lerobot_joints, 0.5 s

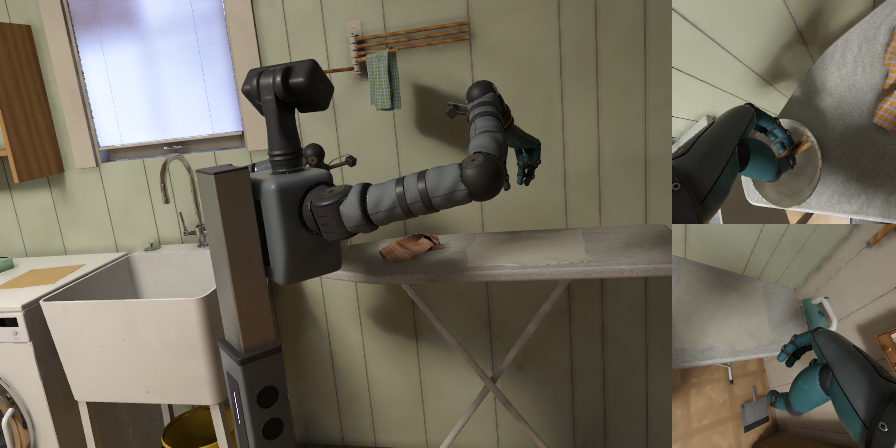R joints 106 56 -73 98 -99 89 -143, 489 -221 1116, 0 0 -100, 100 9 0, 41, tips 15 19 125, 23 75 125, 6 75 125, -10 40 66, -21 39 60. L joints 129 91 -112 133 76 -101 84, 327 330 983, -15 -15 -98, -69 -69 21, 7, tips 15 -35 124, 23 -58 125, 7 -57 125, -10 -42 56, -22 -41 51. Torso joints 693. Camera -455 -1115 1357, 47 86 -22, 86 -50 -12
{"right_j1.pos": 106.4, "right_j2.pos": 55.8, "right_j3.pos": -73.0, "right_j4.pos": 98.5, "right_j5.pos": -99.2, "right_j6.pos": 89.4, "right_j7.pos": -143.2, "right_grip.pos": 43, "right_thumb_x.pos": 14.6, "right_thumb_y.pos": 18.6, "right_thumb_z.pos": 124.6, "right_index_x.pos": 23.5, "right_index_y.pos": 74.8, "right_index_z.pos": 125.2, "right_middle_x.pos": 6.0, "right_middle_y.pos": 75.1, "right_middle_z.pos": 125.4, "right_ring_x.pos": -9.7, "right_ring_y.pos": 40.3, "right_ring_z.pos": 66.0, "right_little_x.pos": -21.4, "right_little_y.pos": 39.3, "right_little_z.pos": 59.7, "left_j1.pos": 128.9, "left_j2.pos": 90.6, "left_j3.pos": -112.1, "left_j4.pos": 133.1, "left_j5.pos": 76.0, "left_j6.pos": -100.6, "left_j7.pos": 83.9, "left_grip.pos": 7, "left_thumb_x.pos": 14.9, "left_thumb_y.pos": -35.1, "left_thumb_z.pos": 124.2, "left_index_x.pos": 23.1, "left_index_y.pos": -57.7, "left_index_z.pos": 125.0, "left_middle_x.pos": 7.1, "left_middle_y.pos": -56.6, "left_middle_z.pos": 125.1, "left_ring_x.pos": -10.4, "left_ring_y.pos": -42.0, "left_ring_z.pos": 56.2, "left_little_x.pos": -21.8, "left_little_y.pos": -41.4, "left_little_z.pos": 51.0, "t1.pos": 693.1}

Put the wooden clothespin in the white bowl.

{"right_j1.pos": 106.4, "right_j2.pos": 55.6, "right_j3.pos": -73.0, "right_j4.pos": 98.3, "right_j5.pos": -99.3, "right_j6.pos": 89.4, "right_j7.pos": -143.3, "right_grip.pos": 44, "right_thumb_x.pos": 14.6, "right_thumb_y.pos": 18.3, "right_thumb_z.pos": 124.7, "right_index_x.pos": 23.4, "right_index_y.pos": 75.0, "right_index_z.pos": 125.2, "right_middle_x.pos": 6.0, "right_middle_y.pos": 75.3, "right_middle_z.pos": 125.4, "right_ring_x.pos": -9.7, "right_ring_y.pos": 40.4, "right_ring_z.pos": 65.9, "right_little_x.pos": -20.9, "right_little_y.pos": 39.0, "right_little_z.pos": 58.9, "left_j1.pos": 126.7, "left_j2.pos": 102.9, "left_j3.pos": -120.7, "left_j4.pos": 135.9, "left_j5.pos": 63.7, "left_j6.pos": -94.3, "left_j7.pos": 77.4, "left_grip.pos": 0, "left_thumb_x.pos": 14.9, "left_thumb_y.pos": -52.1, "left_thumb_z.pos": 118.2, "left_index_x.pos": 21.7, "left_index_y.pos": -49.5, "left_index_z.pos": 122.1, "left_middle_x.pos": 6.1, "left_middle_y.pos": -47.6, "left_middle_z.pos": 121.0, "left_ring_x.pos": -10.6, "left_ring_y.pos": -42.2, "left_ring_z.pos": 56.0, "left_little_x.pos": -21.4, "left_little_y.pos": -41.4, "left_little_z.pos": 50.9, "t1.pos": 692.8}
